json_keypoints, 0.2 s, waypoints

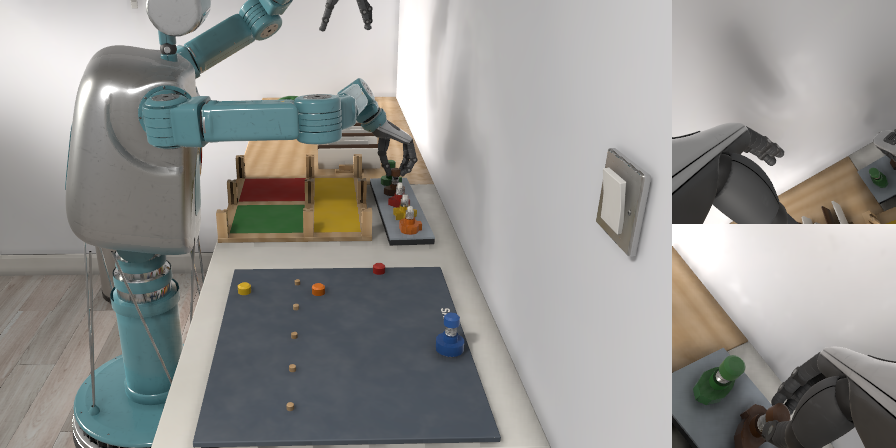R 646 -93 81, 1 -3 -100, 100 -5 1, 16, tips 15 31 124, 21 62 125, 4 63 125. L 562 81 413, 0 0 -100, -100 0 0, 96, tips 15 12 123, 21 -106 124, 4 -106 125. Base. Camera 103 -1614 652, 23 88 -41, 97 -25 0
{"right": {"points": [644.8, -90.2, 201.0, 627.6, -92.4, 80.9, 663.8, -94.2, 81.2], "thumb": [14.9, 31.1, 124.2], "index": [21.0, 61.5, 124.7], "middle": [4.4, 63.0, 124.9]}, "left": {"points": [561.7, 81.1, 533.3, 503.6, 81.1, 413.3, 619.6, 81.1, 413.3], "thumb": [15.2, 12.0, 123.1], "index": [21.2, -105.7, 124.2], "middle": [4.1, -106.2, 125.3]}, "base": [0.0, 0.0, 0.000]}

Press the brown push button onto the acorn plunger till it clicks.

{"right": {"points": [644.5, -90.7, 203.2, 634.8, -93.7, 83.2, 656.1, -93.9, 83.4], "thumb": [15.1, 39.5, 121.9], "index": [20.3, 57.1, 124.0], "middle": [4.9, 59.1, 123.6]}, "left": {"points": [561.5, 81.0, 533.3, 503.5, 81.0, 413.3, 619.5, 81.0, 413.3]}, "base": [-0.1, -0.5, -0.001]}
